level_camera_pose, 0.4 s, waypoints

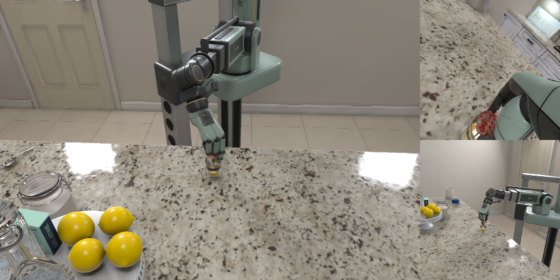R -8 587 733, 0 100 0, 49 0 -87, 20, tips 15 22 124, 15 71 126, 6 44 67, -10 41 60. Camera 670, -2 59 81, 100 3 0
R498647433500600500549500413020t500500500i500500500m500500500r500500500

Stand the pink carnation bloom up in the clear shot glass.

R498648433500600500549500413005t500506499i500494499
